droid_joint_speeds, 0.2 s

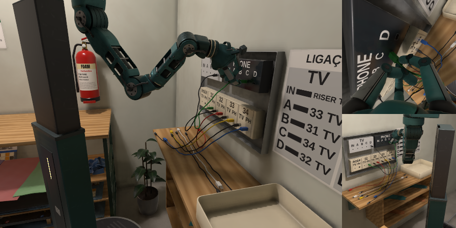R joints 79 35 100 42 -64 158, 324 -554 387, 54 -38 -75, -51 56 -65, 17, tips 0 29 106, 7 4 147, -10 6 148. Torso joints 825. Base. Camera -421 -826 493, 75 60 -30, 63 -78 1

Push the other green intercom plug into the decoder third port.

[0.01, 0.00, 0.00, 0.01, 0.00, 0.00, 0.80, 0.000, 0.000, -0.005, 0.023, 0.012, -0.008, -0.029, 0.015, 0.000, 0.000, 0.000, 0.000, 0.00]
